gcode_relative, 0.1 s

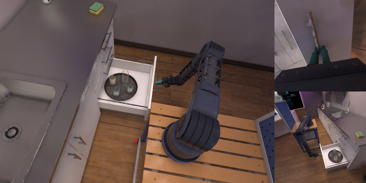R 237 -730 200, 86 0 -51, -51 0 -86, 12. Camera 402 158 1469, 0 -51 -86, -98 -15 9

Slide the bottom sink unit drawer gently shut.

G91 G1 X6.5 Y0.3 Z0.0 A0.0 B0.0 C0.0 S0.0
